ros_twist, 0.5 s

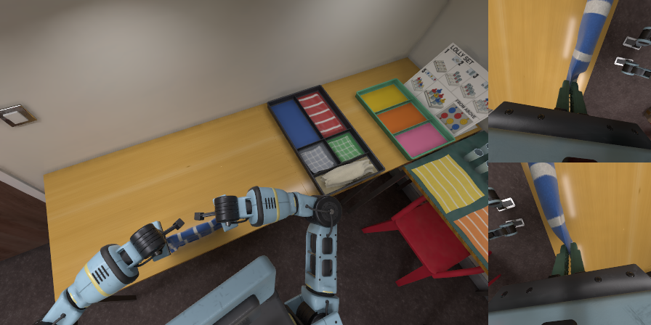R 499 -119 1030, 20 0 -98, 98 0 20, 6. L 501 108 1031, 20 0 -98, -98 0 -20, 4. Base. Camera 251 -48 1943, 41 -22 -89, -41 -91 4

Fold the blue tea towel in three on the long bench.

right_twist: {linear: {x: 0.072, y: 0.000, z: -0.056}, angular: {x: 0.00, y: 0.05, z: 0.00}}
right_gripper: {position: 0.004}
left_twist: {linear: {x: 0.074, y: 0.002, z: -0.055}, angular: {x: 0.00, y: 0.04, z: 0.00}}
left_gripper: {position: 0.002}
cmd_vel: {linear: {x: 0.000, y: 0.000}, angular: {z: 0.000}}
